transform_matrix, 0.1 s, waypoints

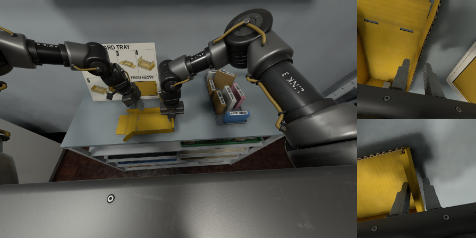R 466 9 27, -1 0 -100, 2 -100 0, 24. L 529 176 72, 1 -27 -96, 100 2 0, 26. Base. Head -3 58. Camera 119 -4 581, 53 -3 -85, -5 -100 0
right matrix: 1.000 0.018 -0.005 0.466 0.018 -1.000 -0.002 0.009 -0.005 0.002 -1.000 0.027; gripper: 0.024
left matrix: -0.020 1.000 0.006 0.529 0.962 0.021 -0.271 0.176 -0.271 0.000 -0.963 0.072; gripper: 0.026
base: 0.000 0.000 0.000
head: -0.052 1.014

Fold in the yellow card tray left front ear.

right matrix: 1.000 0.018 0.000 0.467 0.018 -1.000 -0.006 0.009 0.000 0.006 -1.000 0.018; gripper: 0.020
left matrix: -0.022 1.000 0.008 0.528 0.960 0.023 -0.278 0.176 -0.278 0.002 -0.961 0.073
head: -0.042 1.007
